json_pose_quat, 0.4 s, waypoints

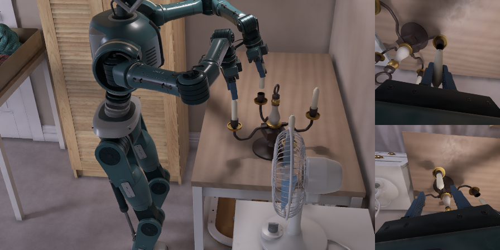R 422 -107 1110, 16 3 -99, -21 98 0, 64. L 544 97 1082, 33 -8 -94, 23 97 0, 21. Base. Camera 398 -1610 1940, -8 84 -54, 100 7 -3
{"right": {"position": [0.422, -0.107, 1.110], "rotation": [0.084, -0.106, 0.991, 0.008], "gripper": 0.064}, "left": {"position": [0.544, 0.097, 1.082], "rotation": [0.172, 0.112, 0.979, -0.019], "gripper": 0.021}, "base": [0.000, 0.000, 0.000]}

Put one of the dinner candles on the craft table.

{"right": {"rotation": [0.084, -0.106, 0.991, 0.009]}, "left": {"position": [0.619, 0.235, 1.051], "rotation": [0.173, 0.030, 0.984, -0.007], "gripper": 0.018}}
